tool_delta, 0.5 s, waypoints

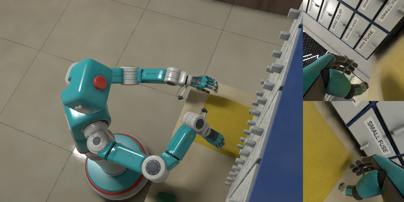R 97 1204 364, 0 100 0, 91 0 -42, 30, tips 10 11 82, 14 51 83, 3 51 83, -8 51 80, -18 53 72. L 99 1191 560, 68 71 -18, -69 71 18, 30, tips 10 -11 82, 14 -51 83, 3 -51 83, -8 -51 80, -18 -53 72. Camera 1268, -11 91 40, 99 12 0

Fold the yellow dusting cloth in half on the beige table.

R500510550500500500501t500500501i500500500m500500500r500500500l501500500 L496515556501499501500t500500501i500500500m500500499r500500500l501500500
